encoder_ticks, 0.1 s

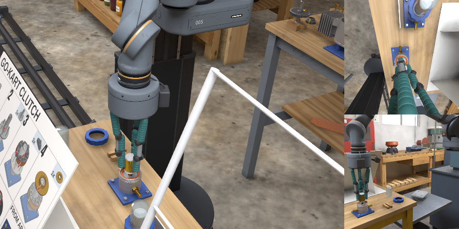R joints 46 -3 47 94 -11 45 -94, 469 -391 83, 0 0 -100, 63 -78 0, 24. Torso joints 853. Camera 1233 -810 772, -70 47 -54, 51 85 8
2567,2019,2588,3117,1919,2557,981,24,853

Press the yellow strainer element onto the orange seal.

2567,2020,2594,3115,1921,2553,982,14,853
